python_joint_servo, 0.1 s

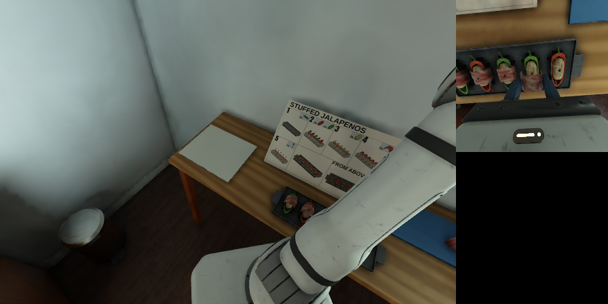R joints 67 24 139 -1 17 -23, 192 -316 894, 0 0 -100, -69 -72 0, 43. Torso joints 539. Base. Head -9 48. Camera 1 137 1568, 65 -11 -75, -16 -99 0
arm.servo_j([1.173, 0.419, 2.424, -0.012, 0.298, -0.394])
arm.gripper.move(0.043)
torso.move(0.539)
base.move(0.000, 0.000, 0.000)
head.move(-0.160, 0.846)

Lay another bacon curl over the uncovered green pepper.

arm.servo_j([1.174, 0.426, 2.424, -0.013, 0.290, -0.394])
arm.gripper.move(0.039)
